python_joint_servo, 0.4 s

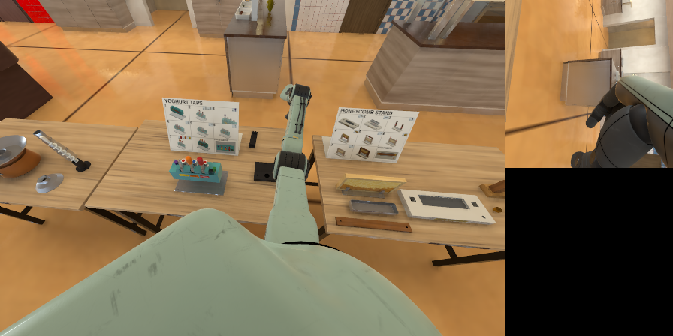R joints -40 57 48 9 -49 -67, 761 584 228, 71 3 -71, 0 100 4, 26, tips 20 24 149, 20 87 150, 8 52 89, -13 48 79. Torso joints 621. Base. Head 53 55. Camera 73 58 790, 34 46 -82, 80 -60 0
arm.servo_j([-0.705, 0.994, 0.843, 0.151, -0.848, -1.170])
arm.gripper.move(0.026)
arm.move_thumb(0.020, 0.024, 0.149)
arm.move_index(0.020, 0.087, 0.150)
arm.move_middle(0.008, 0.052, 0.089)
arm.move_ring(-0.013, 0.048, 0.079)
torso.move(0.621)
base.move(0.000, 0.000, 0.000)
head.move(0.926, 0.960)

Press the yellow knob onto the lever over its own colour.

arm.servo_j([-0.705, 0.999, 0.849, 0.148, -0.859, -1.167])
arm.gripper.move(0.027)
arm.move_index(0.019, 0.087, 0.150)
arm.move_middle(0.008, 0.053, 0.089)
torso.move(0.576)
base.move(0.000, 0.000, 0.001)
head.move(0.924, 0.960)
